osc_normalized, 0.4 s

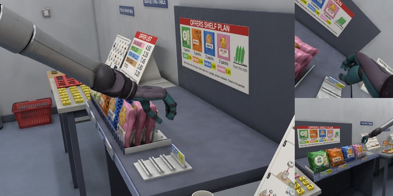R 682 -163 144, 35 0 -94, 94 0 35, 16, tips 15 32 124, 21 62 125, 4 62 126, -12 62 121, -27 65 109. Base. Camera 344 -1134 527, 28 91 -30, 95 -31 -8

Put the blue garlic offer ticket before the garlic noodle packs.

[0.088, -0.143, -0.286, 0.000, 0.000, 0.000, 0.68, 0.000, 0.000, 0.000, 0.000, 0.000, 0.000, 0.000, 0.000, 0.000, 0.000, 0.000, 0.000, 0.000, 0.000, 0.000, 0.000, 0.000, 0.000]
